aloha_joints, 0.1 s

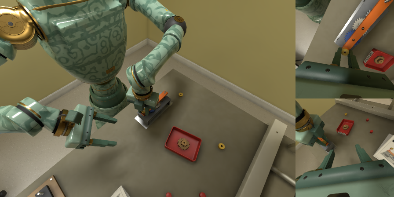R joints 49 74 -45 127 -114 51 -16, 484 -224 175, 51 58 -64, 75 -66 0, 66. L joints 88 0 -87 79 -139 111 156, 469 -67 91, 1 0 -100, 92 39 1, 21. Torso joints 285. Base. Camera 677 -265 588, -39 42 -82, 73 68 0
[1.530, -0.008, -1.517, 1.383, -2.421, 1.932, 2.730, 0.19, 0.849, 1.295, -0.779, 2.218, -1.988, 0.882, -0.277, 0.60, 0.285, 0.000, 0.000, 0.000]

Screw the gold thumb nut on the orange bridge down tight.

[1.545, -0.007, -1.536, 1.380, -2.397, 1.910, 2.619, 0.14, 0.850, 1.294, -0.780, 2.217, -1.989, 0.883, -0.278, 0.60, 0.285, 0.000, 0.000, 0.000]
